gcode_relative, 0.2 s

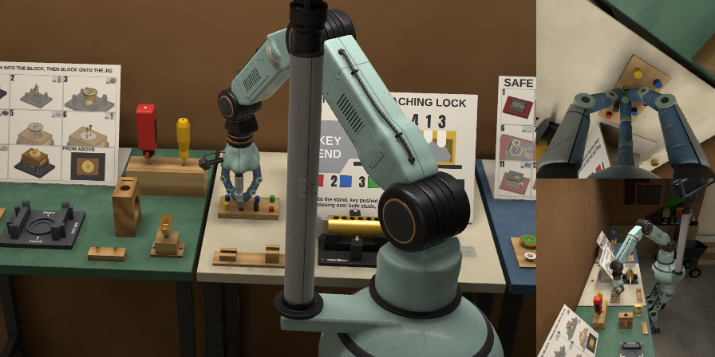R 435 361 51, 0 0 -100, 100 1 0, 7, tips 0 -12 146, 10 6 145, -9 6 145. Base. Camera -1268 193 1163, 85 5 -53, 7 -100 1

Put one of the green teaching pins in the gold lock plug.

G91 G1 X-1.0 Y-0.9 Z5.0 A0.0 B0.0 C0.0 S0.0
